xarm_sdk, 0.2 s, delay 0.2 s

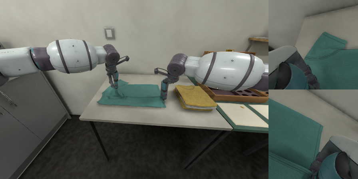R 756 -173 47, -27 4 -96, 95 -15 -27, 0, tips 20 55 154, 29 69 156, 6 59 154. L 828 174 73, -22 -16 -96, -78 -56 27, 0, tips 20 -51 153, 29 -61 154, 5 -61 154. Base. Head 3 35. Camera 266 5 444, 82 4 -57, 5 -100 0
right.set_servo_cartesian([756.3, -172.8, 46.5, -164.1, 0.3, 81.2])
right.set_gripper_position(0)
right.move_thumb(20.2, 54.5, 153.6)
right.move_index(28.6, 69.3, 156.0)
right.move_middle(6.2, 59.1, 153.6)
left.set_servo_cartesian([828.4, 173.6, 73.2, 164.3, -0.2, -54.2])
left.set_gripper_position(0)
left.move_thumb(19.9, -50.8, 153.5)
left.move_index(29.4, -60.8, 154.3)
left.move_middle(5.0, -61.0, 153.9)
base.move(0.0, 0.0, 0.0)
head.move(3.0, 35.1)

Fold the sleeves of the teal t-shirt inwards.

right.set_servo_cartesian([758.1, -173.1, 44.7, -163.8, 0.2, 81.2])
right.set_gripper_position(2)
right.move_thumb(25.4, 87.8, 138.5)
right.move_index(28.4, 43.5, 145.0)
right.move_middle(6.9, 51.7, 149.0)
left.set_servo_cartesian([832.5, 173.7, 67.2, 164.4, -0.3, -53.7])
left.set_gripper_position(3)
left.move_thumb(25.1, -83.8, 138.9)
left.move_index(28.1, -39.1, 144.5)
left.move_middle(6.7, -51.0, 148.4)
base.move(0.0, 0.1, 0.0)
